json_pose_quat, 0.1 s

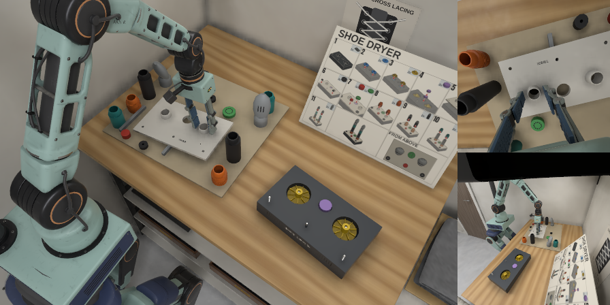R 479 -48 861, 0 -9 -100, -1 100 -9, 48. Base. Camera -115 -528 1746, 49 33 -81, 52 -86 -4
{"arm": {"position": [0.479, -0.048, 0.861], "rotation": [0.002, 0.007, -0.999, 0.044], "gripper": 0.048}, "base": [0.000, 0.000, 0.000]}

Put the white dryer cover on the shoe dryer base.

{"arm": {"position": [0.479, -0.048, 0.855], "rotation": [0.000, 0.007, -0.999, 0.045]}}
